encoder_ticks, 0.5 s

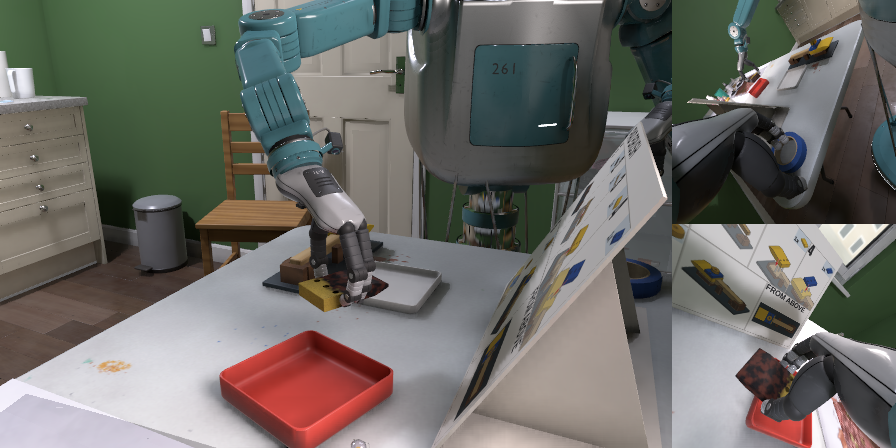R joints 75 55 -83 65 102 -41 -32, 602 -387 842, 0 0 -100, 86 51 0, 51, tips 15 12 124, 21 78 125, 4 78 125. L joints 8 29 -15 141 49 -93 -18, 322 140 878, 0 0 -100, -45 89 0, 56, tips 15 -11 124, 21 -82 125, 4 -82 125. Torso joints 291. Base. Camera 1181 -417 1098, -95 5 -30, 6 100 -2
2902,2674,1109,2784,3214,1587,1683,51,15,12,124,21,78,125,4,78,125,2141,2377,1880,3656,2609,995,1848,56,15,-11,124,21,-82,125,4,-82,125,291,0,0,2048

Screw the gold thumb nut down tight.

2931,2606,1065,2670,3091,1639,1942,36,17,32,121,21,67,124,4,70,123,2141,2377,1880,3656,2609,995,1847,56,15,-11,124,21,-82,125,4,-82,125,291,0,0,2048
